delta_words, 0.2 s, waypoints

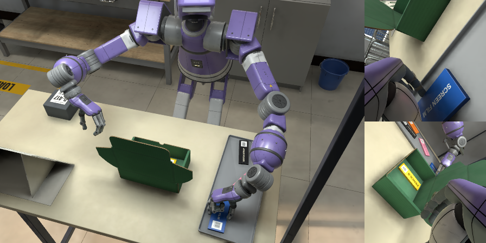R -357 926 812, -11 94 -34, 95 0 -30, 43, tips 15 18 124, 21 75 125, 4 76 125, -12 76 122. L 113 1098 546, -12 91 -39, 96 1 -28, 34, tips 14 -12 124, 15 -79 125, 6 -44 66, -10 -41 58. Base. Camera 1916, -1 74 67, 100 2 0

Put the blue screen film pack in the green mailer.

R right 0 tipaway 0 close 1t500501500i500500500m500500500r500501500 L up 12 away 1 cw 1 close 15t502478497i501520497m500500498r500500499 B500500500
